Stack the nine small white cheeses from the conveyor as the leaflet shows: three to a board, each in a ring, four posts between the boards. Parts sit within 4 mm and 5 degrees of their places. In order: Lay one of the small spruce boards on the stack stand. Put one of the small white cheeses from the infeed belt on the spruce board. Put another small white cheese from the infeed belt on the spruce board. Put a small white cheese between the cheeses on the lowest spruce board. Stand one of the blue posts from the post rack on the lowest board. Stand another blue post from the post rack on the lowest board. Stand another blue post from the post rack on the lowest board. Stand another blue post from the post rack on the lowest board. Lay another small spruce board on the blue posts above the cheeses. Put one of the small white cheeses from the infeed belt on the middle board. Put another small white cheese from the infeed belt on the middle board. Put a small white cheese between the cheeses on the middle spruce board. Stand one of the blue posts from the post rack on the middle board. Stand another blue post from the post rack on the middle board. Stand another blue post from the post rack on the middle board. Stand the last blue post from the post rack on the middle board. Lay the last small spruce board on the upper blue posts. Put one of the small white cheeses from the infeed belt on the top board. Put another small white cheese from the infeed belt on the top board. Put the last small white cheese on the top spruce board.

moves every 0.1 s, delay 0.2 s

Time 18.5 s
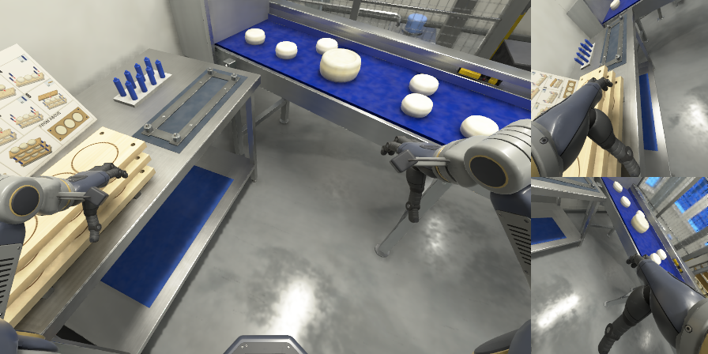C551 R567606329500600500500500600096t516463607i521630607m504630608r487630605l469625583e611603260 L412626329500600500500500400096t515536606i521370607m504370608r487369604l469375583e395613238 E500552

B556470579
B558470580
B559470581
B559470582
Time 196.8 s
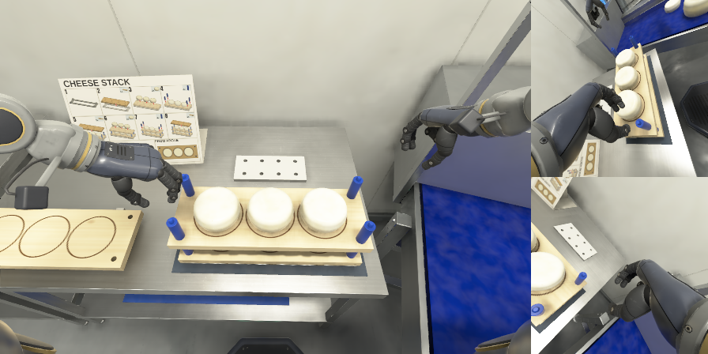C551 R578596341499600500472500596040t514520624i524574625m507575626r490540566l478539560e625573255 L448602319503600501406503467033t515477625i523429625m507429625r490460566l478461559e376579257 E500552

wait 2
Lt500504500i501493500m500498500
Lt500521501i500476499m500484500r500502508l500500502
L500500499t500541495i499456491m499469497r497483537l500498522
Lt498548486i497453484m498454488r496442548l496469544
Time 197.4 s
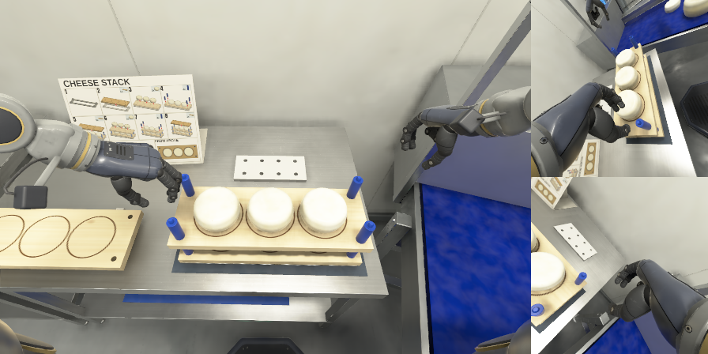C551 R578596341499600500472500596040t514520624i524574625m507575626r490540566l478539560e625573255 L448601319503600501406503467035t515478625i524428625m507428625r490460566l478461559e376579257 E500552

Lt500536483m497460485r496416529l490428532
Lt499520486i498483489m498475488r500433504l488420502
Lt502508493m499487492l495450485
Lt501504496r502486492l500480484
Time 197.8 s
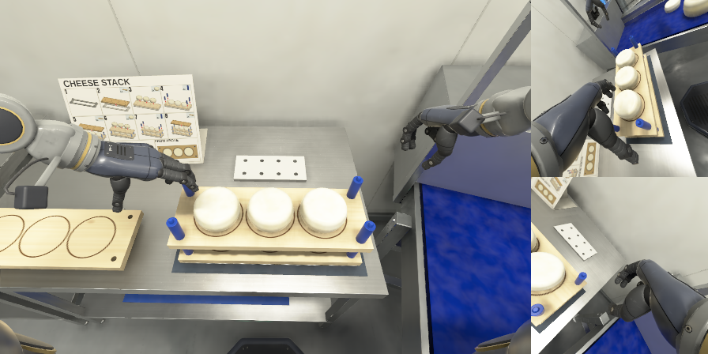C551 R578596341499600500472500596040t514520624i524574625m507575626r490540566l478539560e625573255 L448602319503600501406503467096t514528615i522377612m505382616r486408617l474430605e376579257 E500552

Li500499499r501491495l502493492
Rt500496501i500506500m500502500
Rt500479501i500524498m500515499r500500509l501499503 Lr500498499
Rt500461495i499541491m499532496r498517537l500504524
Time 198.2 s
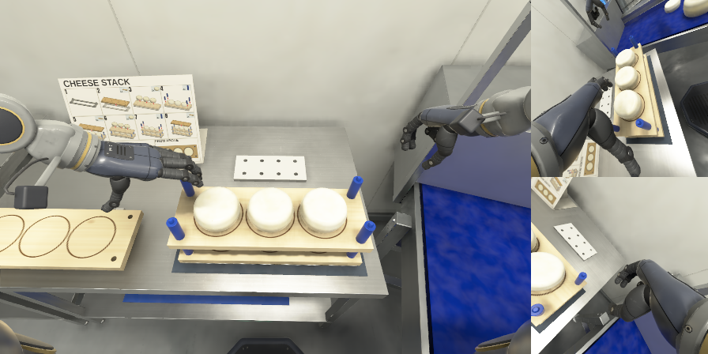C551 R578596341499600500472500596040t514520624i524574625m507575626r490540566l478539560e625573255 L448602319503600501406503467096t515536607i521370607m504370608r488371606l469377586e376579257 E500552

Rt499455486i497540487m498546487r495557547l495533544
Rt501465482i498531484m498540483r497583528l490574529
Rt500481486i499517489m498524487r500566504l490580498
Rt501493492r502532492l493552480
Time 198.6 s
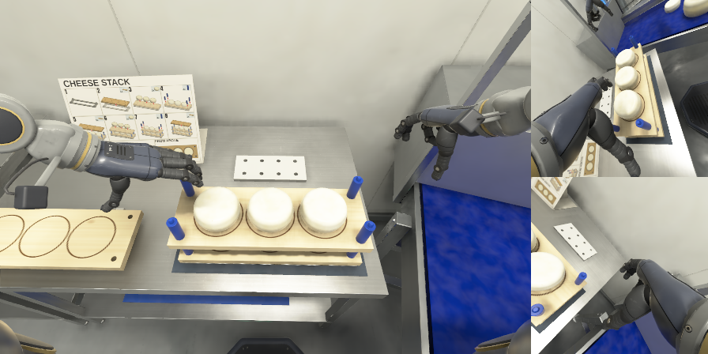C551 R578596341499600500472500596096t514483621i522613618m506606621r488558605l478543587e625573255 L448602319503600501406503467096t515537606i521370607m504370608r488369605l470376584e376579257 E500552

Rr501514492l501517487
Rr500509495l502504495
Rl502503497 B500505500
B500514499
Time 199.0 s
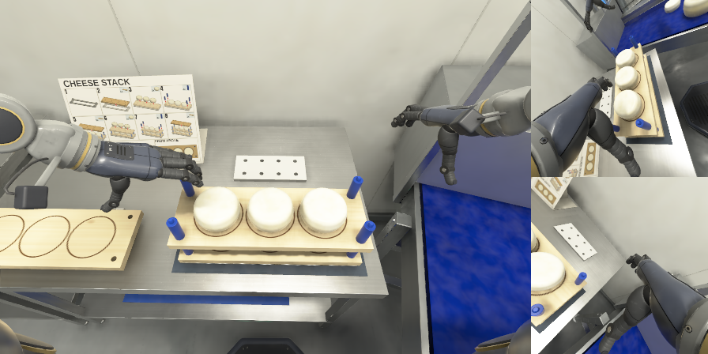C551 R578596341499600500472500596096t515464606i522630607m504630609r487625608l468623586e625573255 L448602319503600501406503467096t515537606i521370607m504370608r488369605l470376584e376579257 E500552

Rl500501499 B499526499
B499537499
B498546498
Rl500501499 B498553497
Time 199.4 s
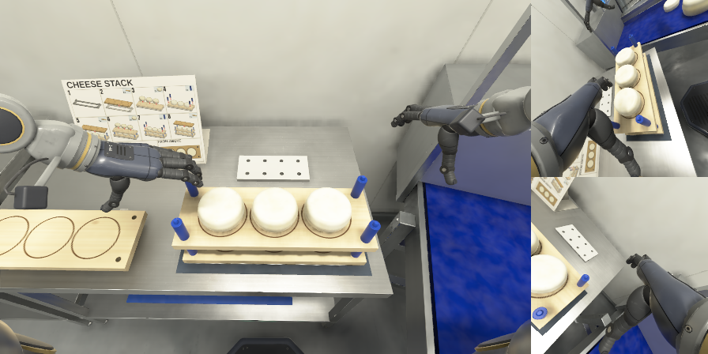C551 R577596341499600500473500596096t515464606i521630607m504630609r487631605l469625583e623573255 L448601318502600501406502467096t515537606i521370607m504370608r488369605l470376584e373579257 E500552

Rl500501499 B498558497
B499560498
R500500499 B499559498
B498557497
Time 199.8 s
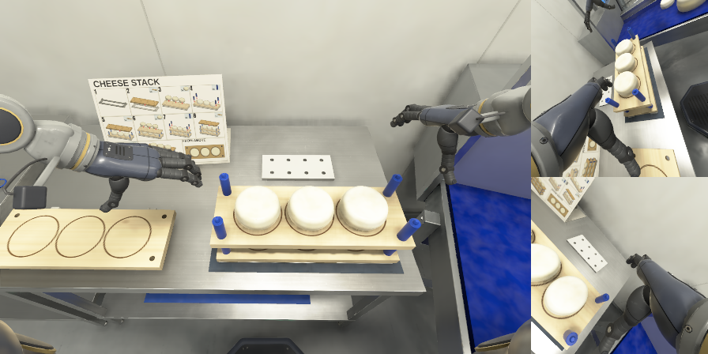C551 R578596341500600500472500596096t515464606i521630607m504630609r487631605l469625583e625573255 L448602319503600501406503467096t515537606i521370607m504370608r488369605l470376584e376579257 E500552

B498553497
B499546498
B499537499
B499526499
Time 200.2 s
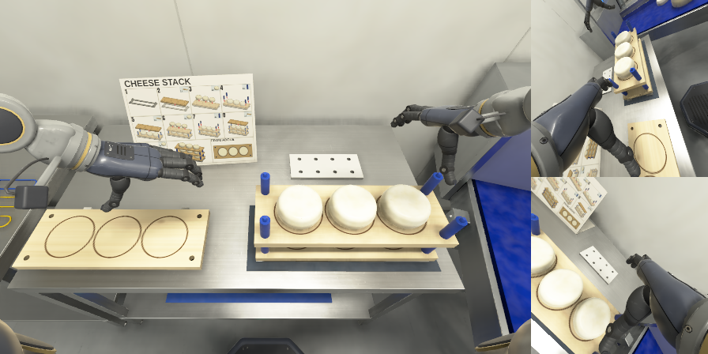C551 R578596341500600500472500596096t515464606i521630607m504630609r487631605l469625583e626573254 L449602319503600501406503467096t515537606i521370607m504370608r488369605l470376584e376579257 E500552

B499515499
hold
hold
hold
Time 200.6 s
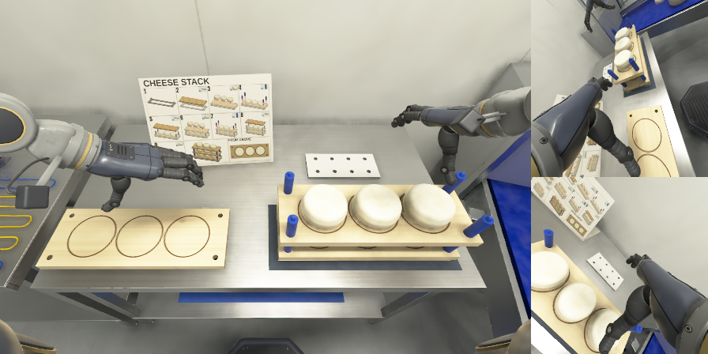C551 R579596341500600500472500596096t515464606i521630607m504630609r487631605l469625583e627573254 L449602319503600501406503467096t515537606i521370607m504370608r488369605l470376584e378579258 E500552

hold
hold
R490500498499504500500t500502502i500497502m500497502r500496503l501498503 L493502500499496500500t500497502i500502502m500503502r500503503l501503503
R483502497499508501500t500509508i500489509m500489509r500488509l503491510 L490504500498492500500t500490508i500511509m500511509r500511509l502510510
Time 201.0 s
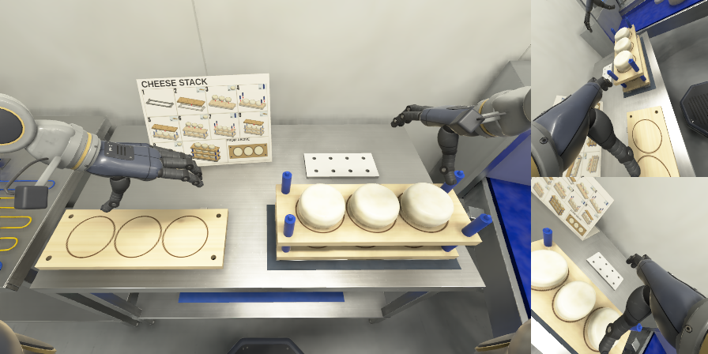C551 R578596341499600500472500596096t515464606i521630607m504630609r487631605l469625583e624573255 L448601319502600501406502467096t515537606i521370607m504370608r488369605l470376584e375579257 E500552

R476505497498511502500t500511510i500489510m500488510r500487510l502490511 L487506501497488499500t500488510i500512510m500512510r500513510l502511511
R469506497497514502500t500510508i500489509m500488509r500488509l502490510 L483507502497485499500t500490508i500512509m500512509r500513509l501512510
R465507497496516502500t500507505i500487508m500487508r500488508l500489509e495489529 L480508503497483499500t500493505i500512508m500512508r500513508l500509507
R465507497497516503500t500505503i500487508m500488507r500489506l500489508e490489533 L479508502496482499500t500495502i500512507m500512507r500511507
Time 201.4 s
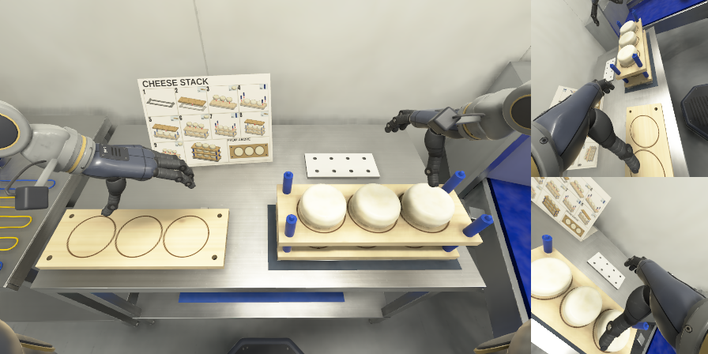C551 R571597341497600498483502599096t515471613i521621614m504621616r487621613l471618591e625572259 L445603319503600498410502456096t515528613i521379614m504378616r488378612l472386595e375580254 E500552

R465507496497517503500t500504502i500494503m500495503r500495503l500496503e487491536 L480508502496482500500t500496502i500506503m500505503r500505503
R465506496496517503500t500504502i500496503m500496502r500497502l500497502e484492539 L481508502496483500500t500495502i500505502m500504502r500503502
R465506496496516503500t500507503e480493540 L480509502496483500500t500493504m500502501
R465507496497516502500t500503501i500499500m500498500 L480509502497483499500t500497501i501500500m500501500
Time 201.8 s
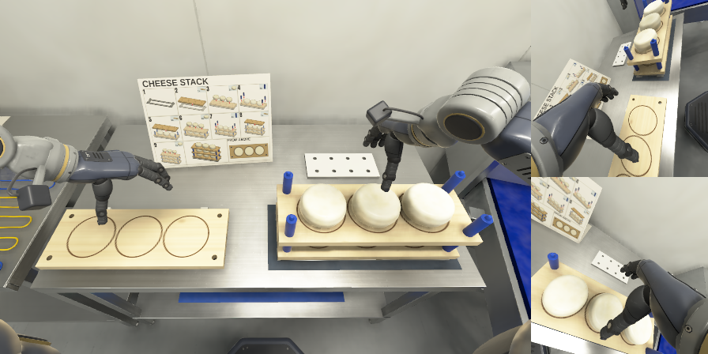C551 R556601339493600494508507599096t515479619i521608623m504608625r487608621l472606601e621567273 L436607321506600493426500433096t515520618i521392623m504392624r488392621l472395602e375581246 E500552

R465507496497517502500t500511503i499492503m500495501r500499500 L480508502497483499500t500490502i500507503m500505501e501498489
R465507496496517503500t500503502i500500501m500501500 L480508502496482500500t500497502i500500501m500501501e499495489
R465507496496516503500t500507502i500498500m500498500 L480508503496482500500t500494502i500502500m500502500
R465507496497516503500t500499501i500503499m500502500e465493532 L481508502496483500500t500482504i500508502m500505501
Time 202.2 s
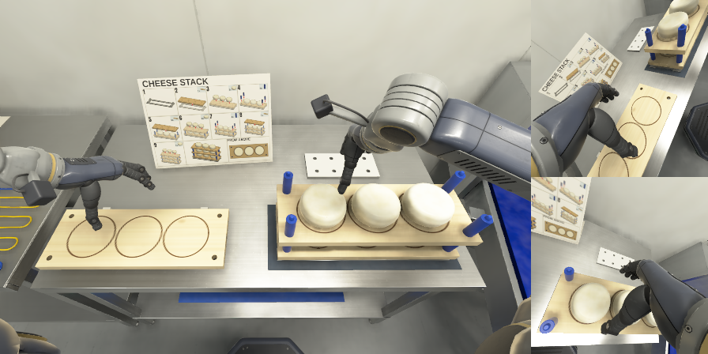C551 R540604338487599491532513594096t515486621i521605624m504605625r487607622l472605602e610565291 L427611322509599489445496416096t515513621i521394624m504394625r488393622l472395602e375581239 E500552

R465507496497517503500t500498500m500501500e467481528 L481508502496483500500t500501500i500499500m500499500
R466506496496517503500e465476525 L481508502497483499500t500507499i500493498m500497500e501497498
R466507496496516503500e463477522 L481509502497483499500e501500495
R466507496497516503500e461486519 L480508501496483500500
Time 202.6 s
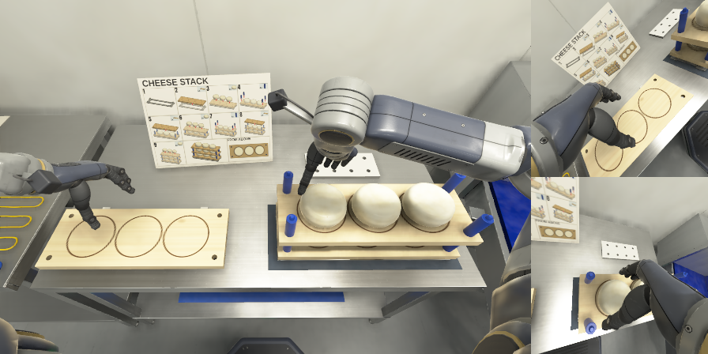C551 R525606337481598490552519584096t515490623i521603625m504605625r487607622l472605602e595561305 L419614323512598486467491406086t515501625i521404627m504398626r488393622l472395602e376580235 E500552

R466506496497516503500e460488516 L481508502496483500500
R466507496497517503500e462491513 L481509502496482500500
R466506496497517503500e463501511 L481508502496482500500
R467506495496516503500e463508509 L481507502496483500500
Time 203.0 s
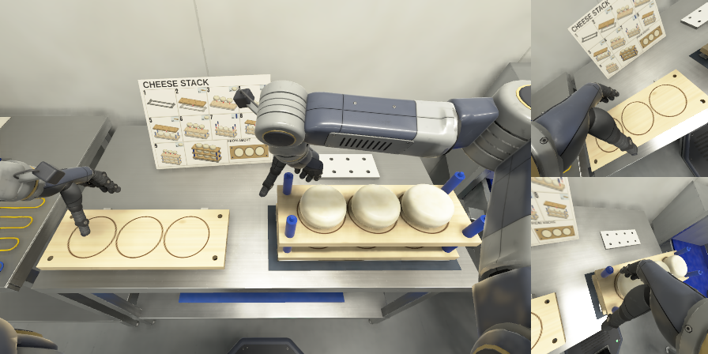C551 R508611335474596490572526564096t515487623i521606624m504606625r487607621l472605602e578554314 L410620325518597484496484401096t515512623i521394624m504394626r488393622l472395602e376581233 E500552

R468508495496516503500 L481508501497483500500
R469509496497516503500 L481508501497483500500
R470510496497516503500 L481508502496483499500
R472511496497516503500 L482508502496483499500
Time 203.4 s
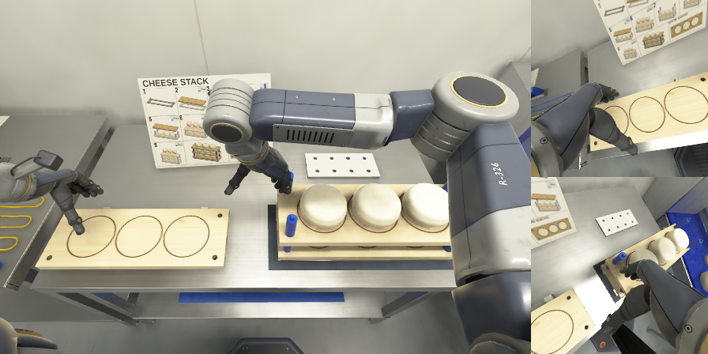C551 R492613334468594493585532542096t515488623i521606624m504606625r487607621l472605602e562555318 L401623326524596484523478405096t515512623i521394624m504394626r488393622l472395602e376580233 E500552

R475513496497516503500e474511499 L482508502496483500500
R478515496497516503500e477511498 L481508502496482500500
R479519497497515503500e478513497 L481508502496482500500
R479524497497512502500e477514496 L482508501496483500500
